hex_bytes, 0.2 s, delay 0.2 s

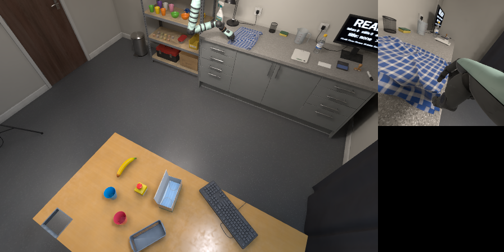R 494 1322 2262, 30 94 15, 85 -19 -50, 22, tips 15 20 124, 23 72 125, 5 43 74, -11 40 66, -27 37 59. Base. Camera 1442, 0 80 59, 100 0 0

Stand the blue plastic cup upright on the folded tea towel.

7DC93A72481077F794B3C7FF7C1800806841801800800800800800800800800800800800800
